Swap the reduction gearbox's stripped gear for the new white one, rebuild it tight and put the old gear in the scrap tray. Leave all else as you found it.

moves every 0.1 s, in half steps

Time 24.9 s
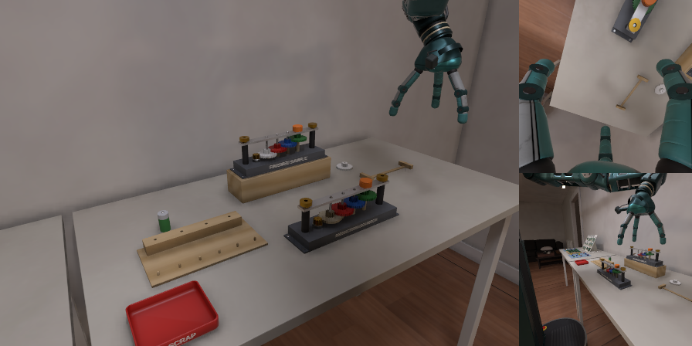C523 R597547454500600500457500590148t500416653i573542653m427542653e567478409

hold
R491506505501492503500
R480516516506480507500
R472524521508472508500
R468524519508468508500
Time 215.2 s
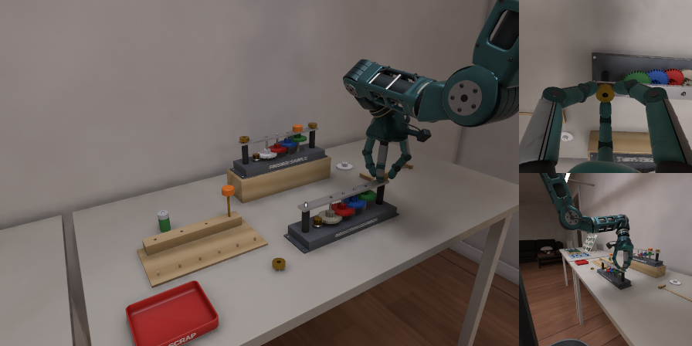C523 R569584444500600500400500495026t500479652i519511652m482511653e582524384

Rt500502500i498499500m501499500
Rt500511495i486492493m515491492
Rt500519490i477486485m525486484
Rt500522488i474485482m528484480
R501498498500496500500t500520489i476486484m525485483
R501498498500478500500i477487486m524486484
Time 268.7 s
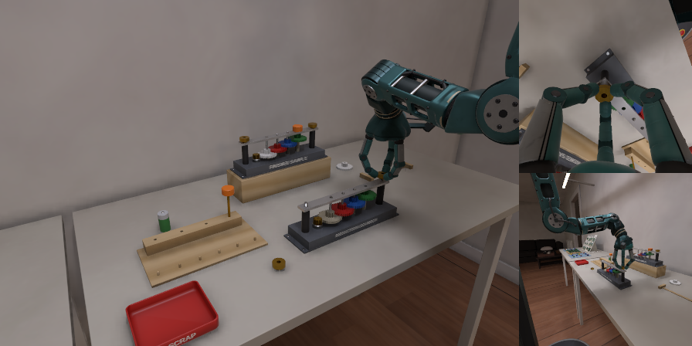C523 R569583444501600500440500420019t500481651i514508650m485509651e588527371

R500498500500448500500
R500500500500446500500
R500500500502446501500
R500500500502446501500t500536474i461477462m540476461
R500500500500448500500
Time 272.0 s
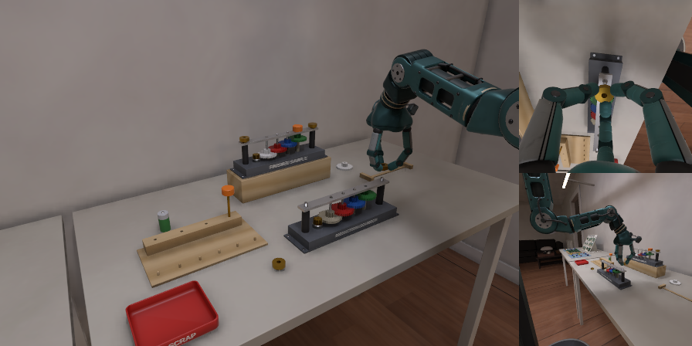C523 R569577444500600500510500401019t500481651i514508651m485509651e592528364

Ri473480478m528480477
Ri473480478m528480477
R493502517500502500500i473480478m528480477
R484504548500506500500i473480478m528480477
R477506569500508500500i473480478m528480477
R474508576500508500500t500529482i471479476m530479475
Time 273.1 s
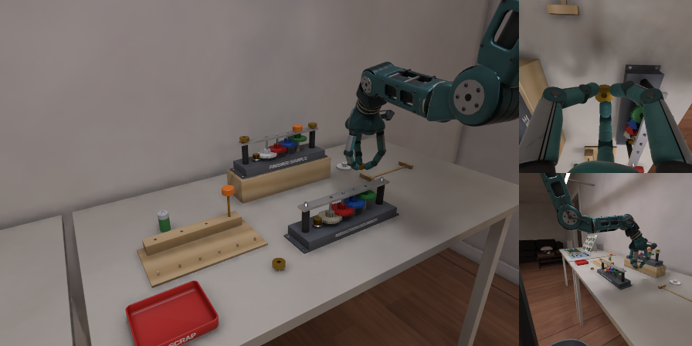C523 R562586465500600500502500400019t500481651i514508650m485509650e585525385

R495546513i463475464m538475463
R498550506i463475464m538475463
R501550503i463475464m538475463
R501546503i463475464m538475463
R500536500i463475464m538475463
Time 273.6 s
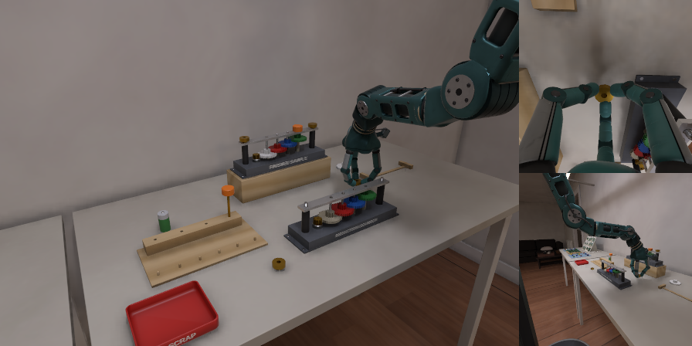C523 R562599467500600500502500400019t500481651i514508650m485509650e583523389

R500530500i463475464m538475463
R500528500t500534476i465476467m536475466
R500522500t500530481i471478475m530478474
R500514500t500527483i474480479m527480478
R500508500t500528483i474480479m527479478
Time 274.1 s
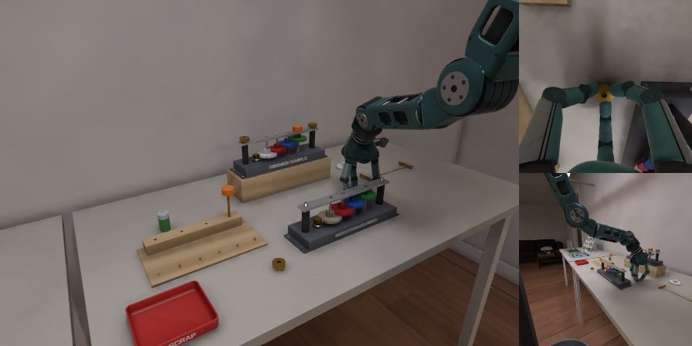C523 R562605467500600500502500400019t500480651i514508651m485509651e582522392

R500506500i474479479m527479478
R500508500t500529482i473479478m528479477
R500508500i473479478m528479477
R500506500i473479478m528479477
Ri474479479m527479478
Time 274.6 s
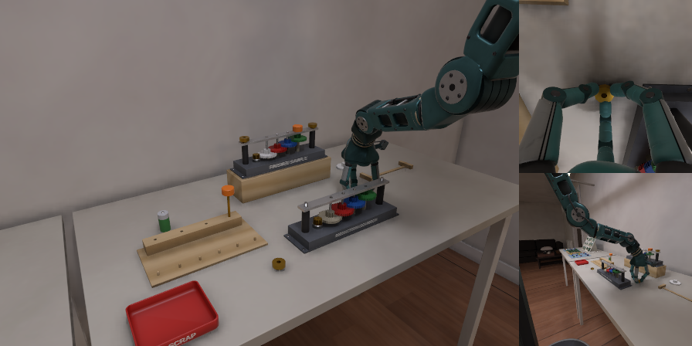C523 R562607467500600500502500400019t500480651i514508651m485509651e582522392

Ri474479479m527479478
Ri474479479m527479478
Ri474479479m527479478
Ri474479479m527479478
Ri474479479m527479478
R500502500i474479479m527479478
Ri474479479m527479478
Rt500531479i472478476m529478475
Rt500534476i468476471m533476470
Rt500530481i473478478m528478477
Ri473478478m528478477
Rt500534477i469476472m532476471
Rt500528483i473481479m528481479
Rt500510496i490492495m510492495
Rt500499500i500500501m500500501
Rt500499500i501501500m499500500
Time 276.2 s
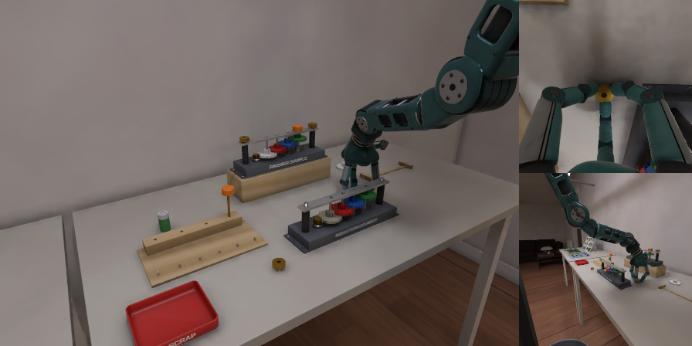C523 R562607467500600500502500400023t500479651i516509652m483510652e582522393

Rt500499499i501501499m499501499
Rt500499499i501501499m499501499
Rt500495500i506504500m494503500
Rt500492501i509505501m492504501
Rt500494501
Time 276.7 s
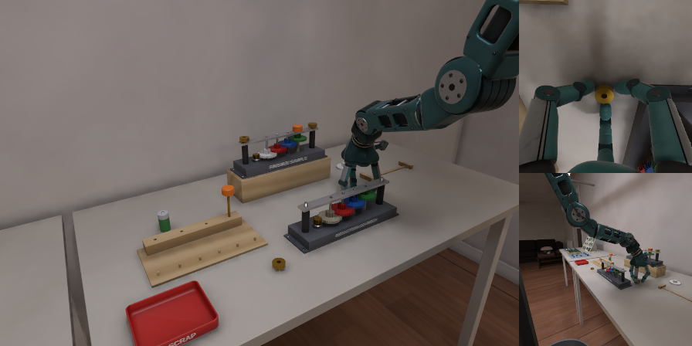C523 R562607467500600500502500400037t500472651i523513652m477513652e582522393

Rt500498501
Rm499501501
Rt500502500i496498499m504498499
R500500500t500507497i489494496m511494496
Rt500499501i501500501m499501501
Rt500497501
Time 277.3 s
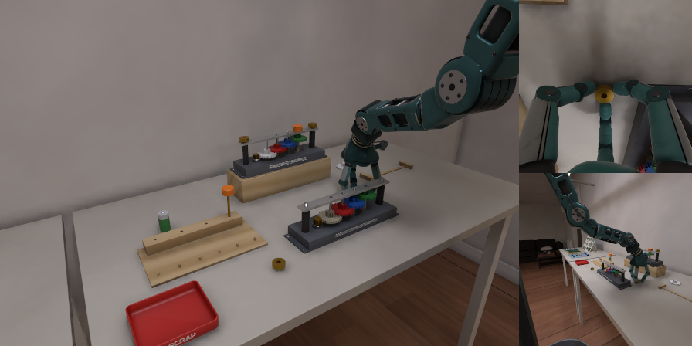C523 R562607467500600500502500400030t500475651i519511650m481511650e582522393

R500496500m494504502
R500484500
R498468499
R498462499
R501460498498502499500
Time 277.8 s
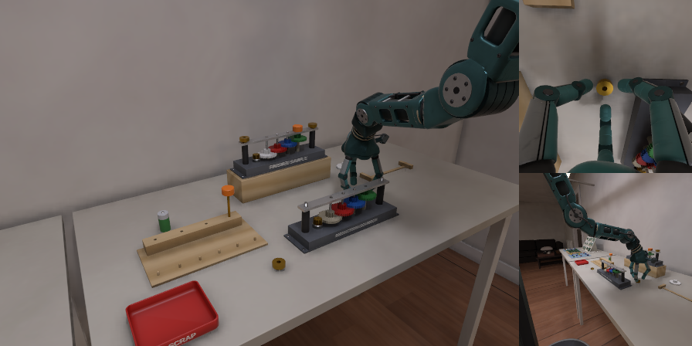C523 R561602467500600500502500400042t500471652i525514653m475515652e583523390

R498448495498506499500
R495436491500510500500
R492432488500514500500
R489434485500514500500t500497500i503502500m497502500
R486448472498516499500
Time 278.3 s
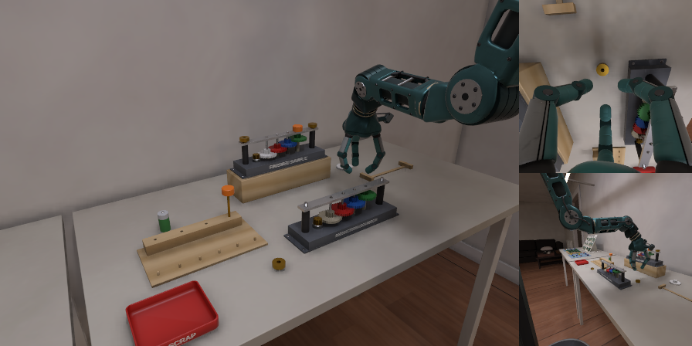C523 R560585464500600501492501400043t500470652i526515653m474515652e584525385

R479464458498518499500
R476470455498520499500t500496500i504502500m496502500
R475474450498520499500t500497500i502501500m498501500
R472486444500522500500t500494500i505503500m495503500
R467500434500524500500t500498500i502501500m498501500
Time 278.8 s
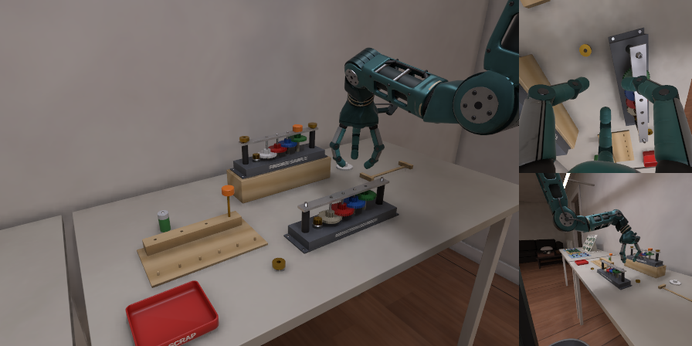C523 R554577451500600501474501404054t500464652i530518653m469518652e583526378

R464506432498526499500t500494500i506503500m495503500
R464508432498526499500t500498500i502501500m498501500
R464508432498526499500t500494500i506503500m494503500
R466506436498524499500
R478504460500514500500
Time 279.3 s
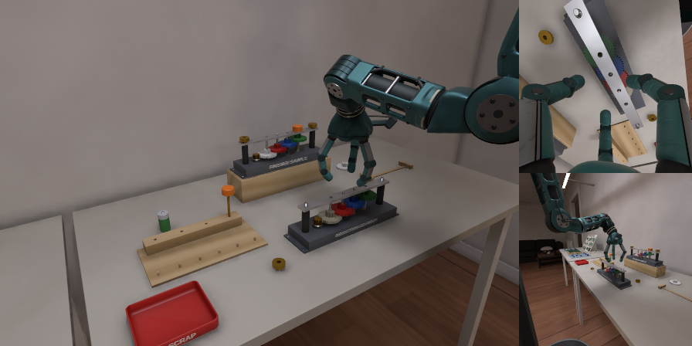C523 R544579433501600501451501413068t500457652i537521653m463521652e583527372

hold
R500500500497502501500
hold
hold
R500510500
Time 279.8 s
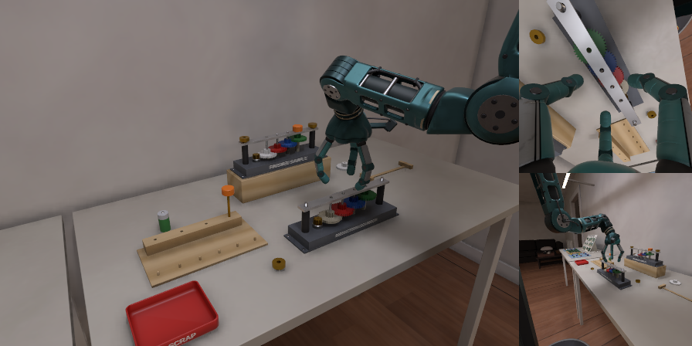C523 R543579431500600500449500414071t500456652i538522653m462522652e583527372

R498520499t500501500i498499500m501499500
R500526500i499500500
R500524500i499499500
R500518500
R500512500
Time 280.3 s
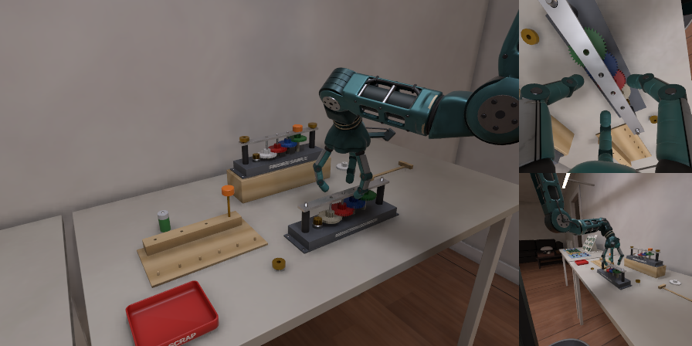C523 R543585431500600500449500414069t500457652i537521653m463521652e583527372

R500508500
R500508500i499499500
R501508498t500501500i499500500
R501506498
R500504500
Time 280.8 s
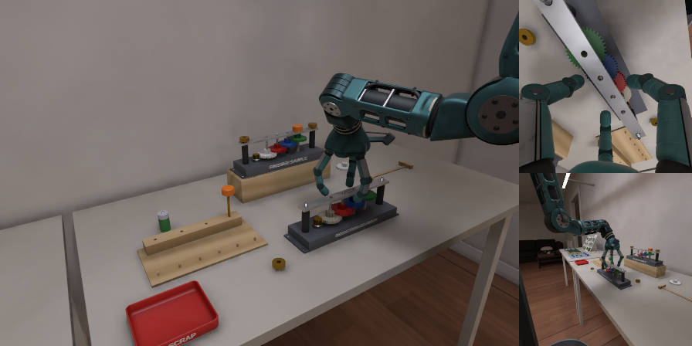C523 R543587431500600500449500414068t500458652i536521653m463521652e583527372

hold
R500500500
hold
Rt500503500i497498500m502499500
Rt500508500i492496500m507496500
Rt500512500i489494500m510494500
Rt500512500i489494500m510494500
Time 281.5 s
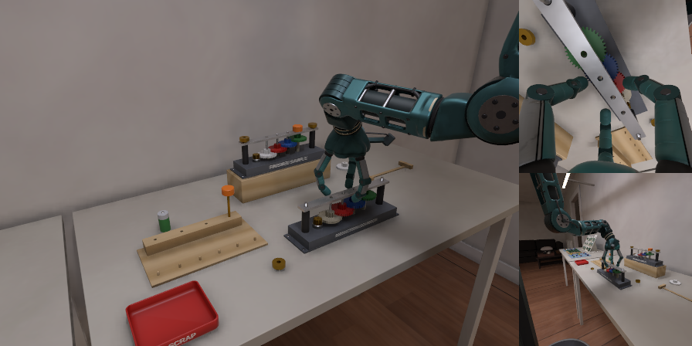C523 R543587431500600500449500414054t500465652i530517653m469518652e583527372

Rt500507500i495497500m510494500
Rt500505500i495497500m504498500
Rt500503500m504498500
Rt500508497i488493495m510494496
Rt500517493i478487489m520488490
